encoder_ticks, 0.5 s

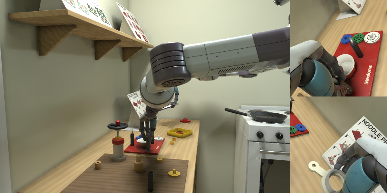R joints 79 67 -62 66 103 -59 -43, 762 -620 205, 0 0 -100, 84 54 -1, 54, tips 21 20 153, 33 92 155, 8 96 155. L joints 99 26 -107 93 52 -42 51, 731 -78 85, 0 0 -100, -80 60 0, 10, tips 22 -41 153, 34 -71 155, 9 -71 155. Torso joints 523. Base. Camera 281 1089 457, 37 -92 -12, -93 -37 -1
2946,2811,1343,2802,3225,1376,1559,54,21,20,153,33,92,155,8,96,155,3171,2339,828,3110,2635,1574,2625,10,22,-41,153,34,-71,155,9,-71,155,523,0,0,2048

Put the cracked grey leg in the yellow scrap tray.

2946,2811,1343,2803,3225,1376,1559,39,22,37,151,33,83,154,9,85,153,3180,2342,833,3118,2648,1566,2619,0,21,-54,149,32,-64,153,8,-65,152,524,0,0,2048
